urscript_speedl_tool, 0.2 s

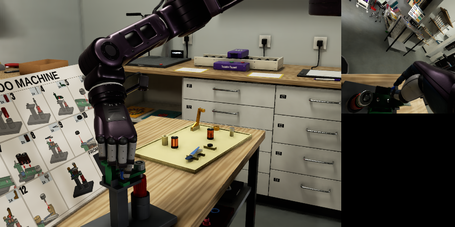R -80 267 596, -2 100 2, 37 2 -93, 2, tips 13 28 105, 13 48 106, 6 37 57, -8 35 51, -18 34 46. Base. Camera 402, 0 27 96, 100 0 0

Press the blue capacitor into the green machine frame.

speedl(in_tool([0.001, 0.002, 0.015, 0.00, 0.00, 0.00]), a=5)
rq_move(255)
set_thumb([0.000, 0.000, 0.000])
set_index([0.000, 0.000, 0.000])
set_middle([0.000, 0.000, 0.000])
set_ring([0.000, 0.000, 0.000])
set_little([0.000, 0.000, 0.000])
set_base([0.000, 0.000, 0.00])
